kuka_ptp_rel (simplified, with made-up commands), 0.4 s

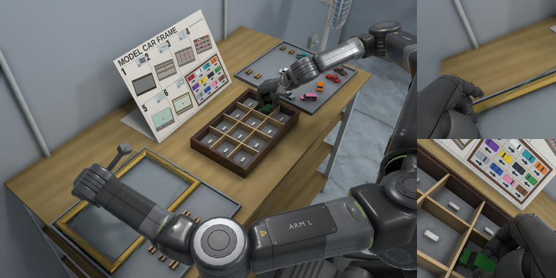R joints 66 58 -80 118 35 -72 75, 478 -238 31, 1 0 -100, 99 -13 1, 6, tips 16 32 124, 16 60 125, 6 45 63, -10 43 56, -22 42 51. L joints 84 46 -84 52 102 -48 2, 671 353 95, -2 -31 -95, -100 5 0, 72, tips 15 13 123, 15 -104 124, 6 -44 75, -10 -40 66, -21 -39 60. Torso joints 265. Base. Camera 129 701 868, 38 -60 -71, -85 -52 -1

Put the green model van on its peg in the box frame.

R: PTP_REL {A1 -0.03, A2 0.04, A3 -0.01, A4 -0.01, A5 -0.02, A6 0.06, A7 -0.01}
R: GRIP(7.9)
R: SET_thumb({thumb_x -2.5, thumb_y -14.5, thumb_z 4.0})
R: SET_index({index_x -1.9, index_y 13.8, index_z 4.0})
L: PTP_REL {A1 0.07, A2 0.00, A3 0.00, A4 0.03, A5 -0.04, A6 -0.05, A7 0.08}
L: GRIP(59.6)
L: SET_thumb({thumb_x 0.0, thumb_y -9.6, thumb_z 2.2})
L: SET_index({index_x -0.5, index_y 10.6, index_z 2.2})
L: SET_middle({middle_x 0.1, middle_y -0.3, middle_z -1.3})
L: SET_ring({ring_x 0.0, ring_y 0.0, ring_z -1.1})
